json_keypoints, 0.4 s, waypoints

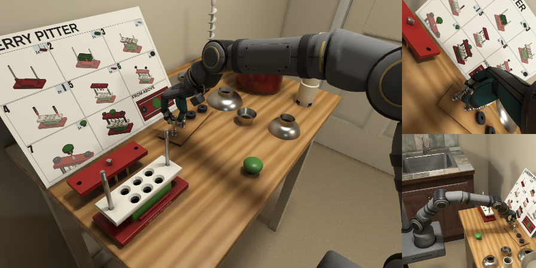R 605 -109 59, 0 0 -100, 99 15 0, 6, tips 13 29 104, 20 48 105, 5 48 105. Base. Camera 230 303 456, 45 -64 -62, -79 -61 5
{"arm": {"points": [604.7, -108.3, 179.4, 592.4, -110.6, 59.3, 618.2, -106.6, 59.4], "thumb": [13.2, 29.2, 103.8], "index": [20.4, 47.8, 104.9], "middle": [5.2, 47.9, 104.6]}, "base": [0.0, 0.0, 0.000]}

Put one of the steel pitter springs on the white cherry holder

{"arm": {"points": [603.8, -104.8, 211.3, 594.4, -106.6, 91.3, 614.2, -103.6, 91.4], "thumb": [13.7, 41.1, 99.8], "index": [19.1, 42.0, 102.7], "middle": [5.0, 41.8, 101.6]}, "base": [0.1, -0.1, 0.000]}
